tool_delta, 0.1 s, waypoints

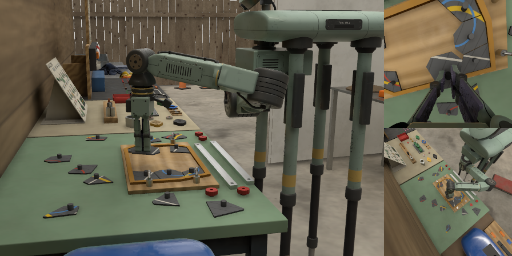R -142 344 1269, 0 100 1, -10 1 -100, 11. Base. Camera 428, 0 22 97, 100 0 0

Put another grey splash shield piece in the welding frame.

R505508530499500502489 B500500500
